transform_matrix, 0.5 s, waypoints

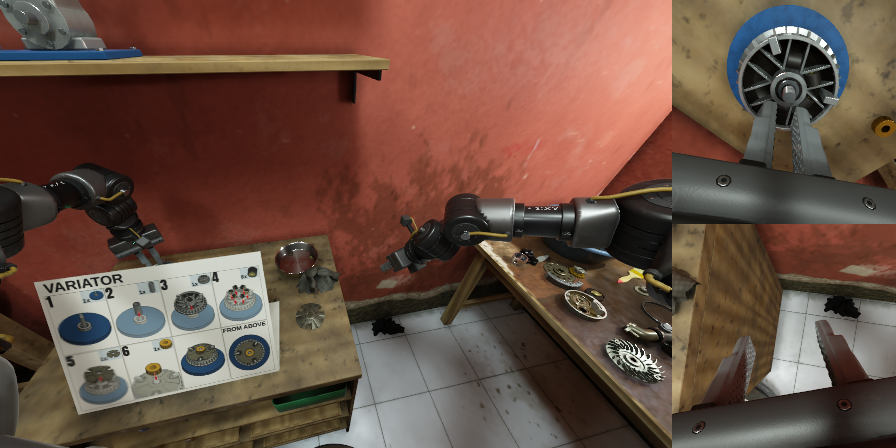R 607 -94 103, 39 31 -87, 63 -78 0, 55. L 522 643 85, 0 0 -100, -78 63 0, 15. Base. Camera 136 12 622, 77 11 -63, 14 -99 0
right matrix: 0.673 0.629 0.388 0.607 0.545 -0.777 0.314 -0.094 0.500 0.000 -0.866 0.103; gripper: 0.055
left matrix: -0.628 -0.778 0.000 0.522 -0.778 0.628 -0.002 0.643 0.001 -0.001 -1.000 0.085; gripper: 0.015
base: 0.000 0.000 0.000

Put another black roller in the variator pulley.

right matrix: 0.667 0.636 0.387 0.607 0.546 -0.772 0.326 -0.094 0.507 -0.006 -0.862 0.103
left matrix: -0.437 -0.899 0.004 0.559 -0.899 0.437 -0.002 0.550 0.000 -0.004 -1.000 0.099; gripper: 0.019
base: 0.000 0.000 -0.001
